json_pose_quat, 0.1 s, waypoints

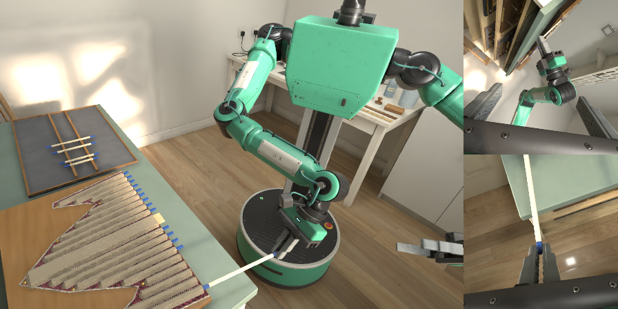R 688 60 54, 41 -28 -87, -56 -83 0, 7. L 566 337 127, 26 -96 -8, 57 8 82, 110. Base. Camera 1128 102 628, -75 -33 -57, -46 89 8
{"right": {"position": [0.688, 0.060, 0.054], "rotation": [0.075, 0.926, -0.280, 0.243], "gripper": 0.007}, "left": {"position": [0.566, 0.337, 0.127], "rotation": [0.668, 0.668, 0.308, -0.116], "gripper": 0.110}, "base": [0.000, 0.000, 0.000]}

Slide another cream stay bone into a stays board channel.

{"right": {"position": [0.693, 0.058, 0.054], "rotation": [0.076, 0.924, -0.280, 0.248], "gripper": 0.000}, "left": {"position": [0.566, 0.336, 0.127]}, "base": [0.000, 0.001, 0.000]}
